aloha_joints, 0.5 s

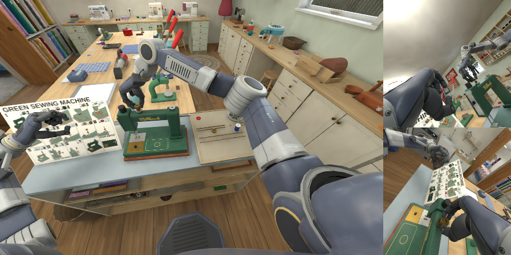R joints 0 93 -73 52 96 -70 -22, 566 131 276, 0 2 -100, 29 96 2, 17, tips 14 29 124, 24 61 125, 6 62 125, -10 43 56, -22 42 51. L joints 63 48 -30 59 126 -93 -76, 515 364 273, 46 -79 -41, -23 34 -91, 12, tips 17 -28 106, 17 -66 108, 6 -43 74, -10 -40 66, -21 -39 59. Torso joints 650. Base. Head -11 50. Camera 110 -13 627, 63 -13 -77, -20 -98 0
[1.099, 0.841, -0.527, 1.022, 2.206, -1.623, -1.330, 0.12, 0.017, -0.028, 0.106, 0.017, -0.066, 0.108, 0.006, -0.043, 0.074, -0.010, -0.040, 0.066, -0.021, -0.039, 0.059, -0.008, 1.626, -1.274, 0.906, 1.672, -1.218, -0.383, 0.18, 0.014, 0.029, 0.124, 0.024, 0.061, 0.125, 0.006, 0.062, 0.125, -0.010, 0.043, 0.056, -0.022, 0.042, 0.051, 0.650, 0.000, 0.000, 0.000, -0.200, 0.869]

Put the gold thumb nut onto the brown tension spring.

[1.099, 0.843, -0.527, 1.025, 2.206, -1.621, -1.327, 0.12, 0.017, -0.028, 0.106, 0.017, -0.066, 0.108, 0.006, -0.044, 0.073, -0.010, -0.040, 0.066, -0.021, -0.039, 0.059, 0.034, 1.686, -1.398, 1.089, 1.478, -1.124, 0.192, 0.03, 0.018, 0.045, 0.120, 0.022, 0.052, 0.122, 0.006, 0.054, 0.122, -0.011, 0.042, 0.056, -0.022, 0.042, 0.050, 0.648, 0.000, 0.000, -0.001, -0.199, 0.869]
